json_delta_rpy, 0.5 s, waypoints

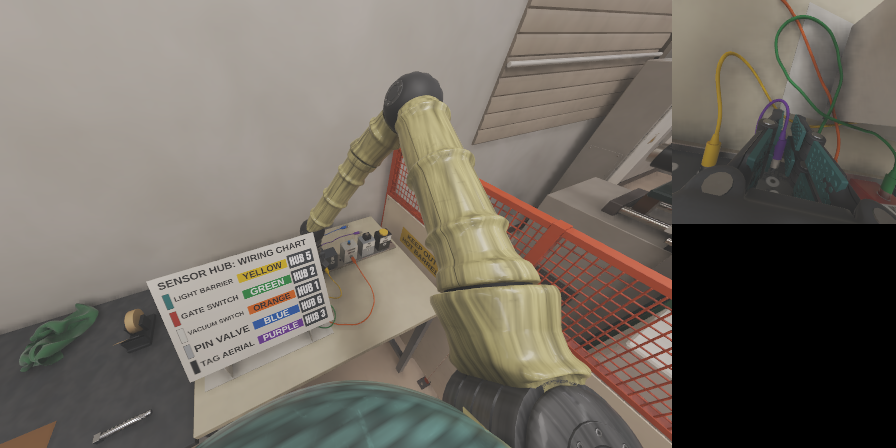R 644 -176 924, -19 13 -97, 2 99 12, 14. Base. Camera 127 -36 1676, 69 -32 -65, -42 -91 0

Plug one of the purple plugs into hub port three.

{"arm": {"position": {"x": 0.0, "y": -0.1, "z": 0.0}, "grip": 0.00}}
